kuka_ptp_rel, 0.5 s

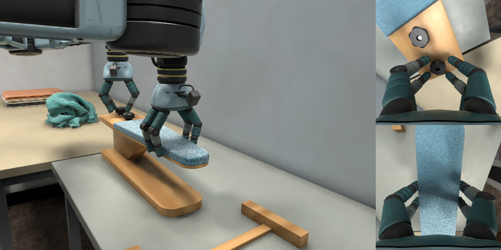R joints 87 11 -92 86 -93 86 62, 453 29 911, 1 0 -100, -97 -22 -1, 62, tips 19 -38 131, 19 40 131, -19 43 131, -19 -42 131. L joints 39 80 -37 122 -96 96 -159, 387 337 939, 1 0 -100, -96 29 -1, 31, tips 19 25 131, 19 -23 130, -19 -23 131, -19 23 131. Torso joints 679. Base. Camera 270 -561 1115, 34 91 -25, 94 -34 1

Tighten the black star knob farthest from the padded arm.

R: GRIP(47.6)
L: PTP_REL {A1 -0.36, A2 -0.46, A3 1.06, A4 0.03, A5 -0.14, A6 1.01, A7 50.75}
L: GRIP(31.0)
L: SET_thumb({thumb_x 0.8, thumb_y -1.9, thumb_z 0.6})
L: SET_index({index_x 0.0, index_y 0.3, index_z 1.1})
L: SET_middle({middle_x 0.0, middle_y 1.0, middle_z 0.8})
L: SET_ring({ring_x 0.0, ring_y -2.8, ring_z 0.2})
